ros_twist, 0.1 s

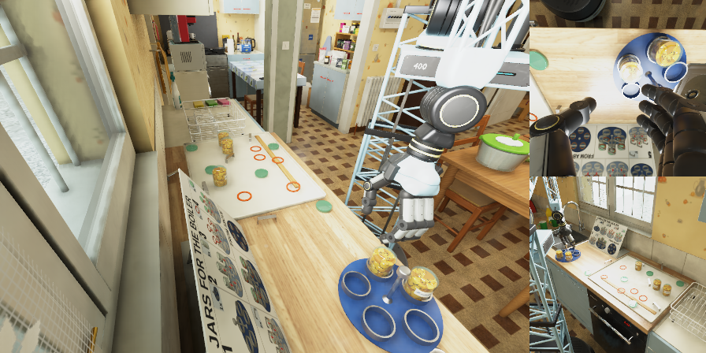R 618 -66 179, 16 -14 -98, 72 70 2, 73, tips 0 -49 176, 30 47 178, 0 47 178, -30 47 178. Camera 1113 -154 589, -75 -34 -57, -43 90 2

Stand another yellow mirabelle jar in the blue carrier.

twist: {linear: {x: -0.065, y: -0.278, z: 0.015}, angular: {x: 0.12, y: 0.12, z: -0.15}}
gripper: {position: 0.074}
thumb: {thumb_x: 0.000, thumb_y: 0.000, thumb_z: 0.000}
index: {index_x: 0.000, index_y: 0.000, index_z: 0.000}
middle: {middle_x: 0.000, middle_y: 0.000, middle_z: 0.000}
ring: {ring_x: 0.000, ring_y: 0.000, ring_z: 0.000}
